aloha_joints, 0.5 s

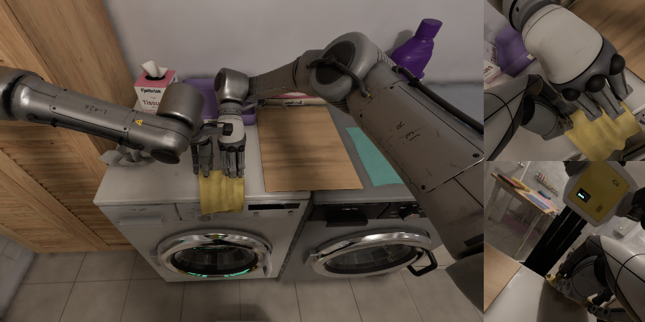R joints 95 12 -129 48 -13 104 30, 527 14 55, -34 -1 -94, -94 0 34, 0, tips 18 47 132, 25 60 135, 7 60 135, -11 56 131. L joints 84 53 -94 129 62 -72 100, 527 98 55, -34 0 -94, -94 -1 34, 0, tips 18 -45 134, 25 -60 136, 7 -59 135, -11 -53 132. Torso joints 704. Base. Head 0 49. Camera 133 1 550, 66 0 -75, 0 -100 0
[1.465, 0.925, -1.642, 2.252, 1.082, -1.262, 1.747, 0.00, 0.018, -0.045, 0.134, 0.025, -0.060, 0.136, 0.007, -0.059, 0.135, -0.011, -0.053, 0.132, 1.651, 0.218, -2.245, 0.834, -0.222, 1.807, 0.518, 0.00, 0.018, 0.047, 0.132, 0.025, 0.060, 0.135, 0.007, 0.060, 0.135, -0.011, 0.056, 0.131, 0.704, 0.000, 0.000, 0.000, 0.000, 0.852]

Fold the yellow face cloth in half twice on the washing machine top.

[1.467, 0.928, -1.641, 2.269, 1.078, -1.269, 1.759, 0.00, 0.020, -0.062, 0.126, 0.022, -0.047, 0.131, 0.006, -0.053, 0.132, -0.011, -0.053, 0.132, 1.663, 0.231, -2.238, 0.871, -0.225, 1.786, 0.527, 0.00, 0.019, 0.061, 0.127, 0.023, 0.050, 0.131, 0.006, 0.055, 0.133, -0.011, 0.056, 0.131, 0.704, 0.069, 0.000, 0.000, 0.001, 0.852]
